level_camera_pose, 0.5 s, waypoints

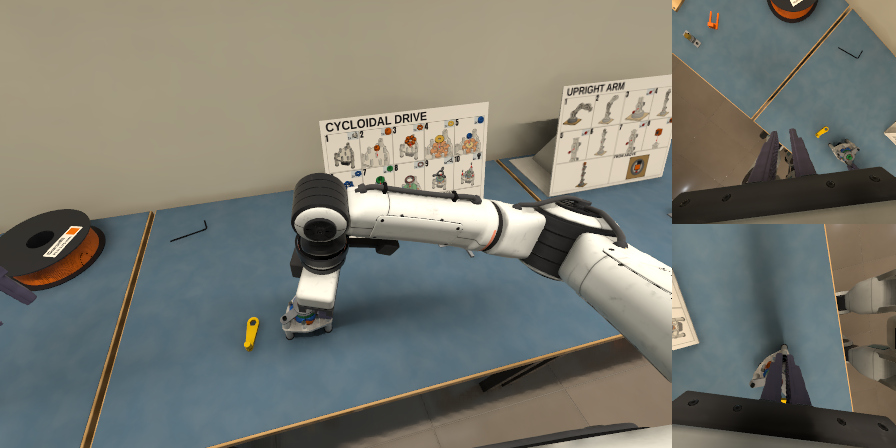R -18 482 228, 0 100 1, -15 1 -99, 7. L -346 271 132, 0 100 0, 45 0 89, 21. Base. Head -9 48. Camera 576, 0 74 67, 100 0 0
R496620307500600501485501401007 L414568283500600500545500589021 B500500500 E500500

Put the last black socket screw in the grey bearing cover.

R496621307500600500405500470005 E499500
